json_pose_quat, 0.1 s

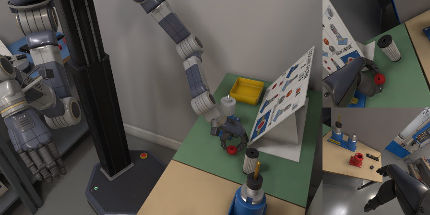R 443 -393 329, 0 0 -100, 100 0 0, 96, tips 15 -12 123, 21 106 124, 4 106 125, -13 107 122, -28 104 102. L 579 186 34, 0 0 -100, -67 -74 0, 36, tips 14 -20 124, 23 -71 125, 6 -73 125, -10 -43 56, -22 -42 51. Base. Camera 992 -455 838, -62 47 -63, 65 76 -7
{"right": {"position": [0.443, -0.393, 0.329], "rotation": [0.002, -0.707, -0.707, 0.000], "gripper": 0.096, "thumb": [0.015, -0.012, 0.123], "index": [0.021, 0.106, 0.124], "middle": [0.004, 0.106, 0.125], "ring": [-0.013, 0.107, 0.122], "little": [-0.028, 0.104, 0.102]}, "left": {"position": [0.579, 0.186, 0.034], "rotation": [0.001, 0.933, -0.359, -0.002], "gripper": 0.036, "thumb": [0.014, -0.020, 0.124], "index": [0.023, -0.071, 0.125], "middle": [0.006, -0.073, 0.125], "ring": [-0.010, -0.043, 0.056], "little": [-0.022, -0.042, 0.051]}, "base": [0.000, 0.000, 0.000]}

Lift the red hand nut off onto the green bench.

{"left": {"position": [0.572, 0.193, 0.076], "rotation": [0.001, 0.913, -0.407, -0.002], "gripper": 0.061, "thumb": [0.015, -0.006, 0.124], "index": [0.023, -0.087, 0.125], "middle": [0.006, -0.087, 0.125], "ring": [-0.010, -0.041, 0.060], "little": [-0.022, -0.040, 0.054]}}
